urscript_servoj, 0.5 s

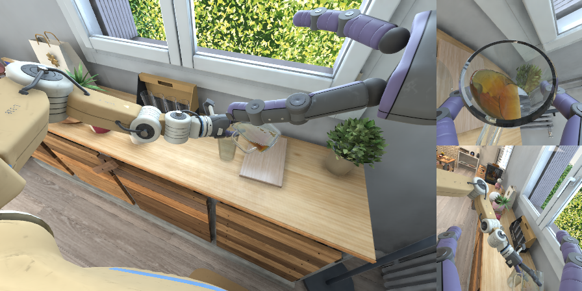R joints 94 25 -44 134 -60 -14 -161, 300 56 512, 27 94 -20, 92 -19 34, 126, tips 0 -74 146, 0 74 147. L joints 86 46 -119 106 16 -18 -122, 542 122 211, 71 -64 -30, -8 -49 87, 86, tips 0 52 146, 0 -51 146. Torso joints 552. Camera 93 33 592, 63 28 -73, 40 -92 0
servoj([1.6486, 0.4309, -0.7687, 2.3441, -1.0540, -0.2458, -2.8091]) # right
rq_move(0) # right
set_thumb([0.000, -0.074, 0.146]) # right
set_index([0.000, 0.074, 0.147]) # right
servoj([1.5035, 0.8042, -2.0735, 1.8577, 0.2740, -0.3223, -2.1276]) # left
rq_move(82) # left
set_thumb([0.000, 0.052, 0.146]) # left
set_index([0.000, -0.051, 0.146]) # left
set_torso([0.552])

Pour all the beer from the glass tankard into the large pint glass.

servoj([1.6485, 0.4310, -0.7687, 2.3454, -1.0541, -0.2465, -2.8083]) # right
servoj([1.4441, 0.8235, -2.0504, 1.8254, 0.3551, -0.2419, -2.0847]) # left
rq_move(111) # left
set_thumb([0.000, 0.024, 0.143]) # left
set_index([0.000, -0.005, 0.137]) # left
